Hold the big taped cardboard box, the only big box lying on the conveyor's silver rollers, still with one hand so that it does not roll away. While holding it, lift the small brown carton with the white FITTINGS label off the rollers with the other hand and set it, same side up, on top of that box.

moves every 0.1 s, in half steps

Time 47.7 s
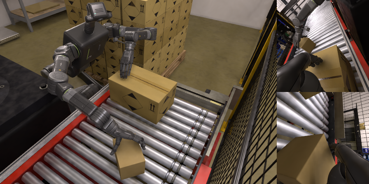C541 R490706377514583446595504530096t515470613i521621614m504621616r487619614l471618591e400653440 L480682507499600497525503597096t515513623i521394624m504394626r487393622l472396602e524659597

Rt500504502i500494504m500495504r500495504l501498503
Rt500504502i501500500m500495504r500496503
Rt500504502i500501499m500494503r500494503l500496503 Lm498500501
Rt500504503m500494503r500494503l500495505
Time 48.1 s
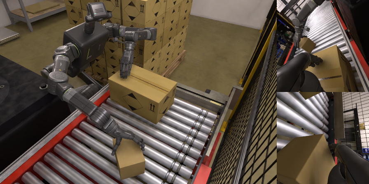C541 R490706377514583446595503530096t515475615i521621615m504615620r488613618l472613596e400653440 L480682507499600497525503597096t515513623i521394624m504394626r487393622l472396602e524659597

Rt500504503m500494503r500495503l500495504
Rt500504502m500498501r500501500l500493505 Lt499499500
Rt501507503i500496502r500499500l500498501 Lm498500500
Rt501521506i500489505m500494500
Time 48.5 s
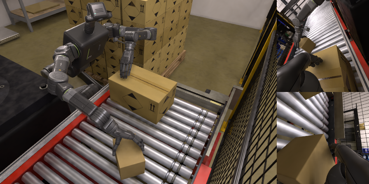C541 R490706377514583446595503530096t514479618i521619615m504613622r487613619l472608600e400653440 L480683507499600497525503597096t515513623i521394624m504394625r487393622l472396602e524659597

Rt502535508i500481507m500488502r500494502
Rt503538507i500481507m500486502r500491503 L500510503
Rt502537506i500481507m500484503r500491503l500499501
Rt501537505m500484503r500491503 Lt500498501m499500501
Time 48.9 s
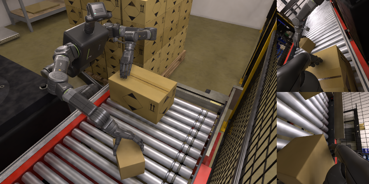C541 R490706377514583446595503530096t515484620i521615617m504612622r487611619l472609599e400653440 L480683507499600497525503597096t515513623i521394624m504394625r487393622l472396602e524659597

Ri500483506
Rr500491502
R500490503
R500474503
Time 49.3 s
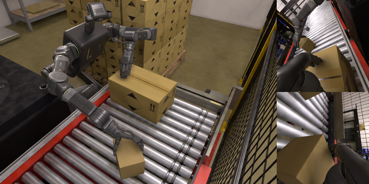C541 R490706377515583446595503531096t515484620i520614617m504611622r487610619l472608600e400653440 L480683507499600497525503597096t515512623i521394624m504394625r487393622l472396602e524659597

R501450507e503472503
R503422511t497536505r501492502 Lt500498500
R501398521499498499500
R496386534500494500500t494536505r501493502
